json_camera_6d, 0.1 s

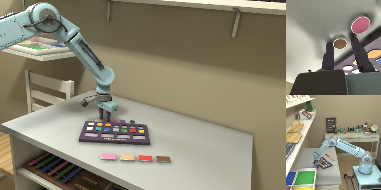R -190 102 1027, -11 94 33, 78 29 -55, 32. Camera 478, 10 -94 -34
{"arm": {"position": [-0.190, 0.102, 1.027], "rotation": [0.611, -0.202, 0.765, 0.784, 0.286, -0.551], "gripper": 0.032}}

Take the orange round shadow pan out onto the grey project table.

{"arm": {"position": [-0.189, 0.090, 1.022], "rotation": [0.611, -0.202, 0.765, 0.784, 0.286, -0.551], "gripper": 0.032}}
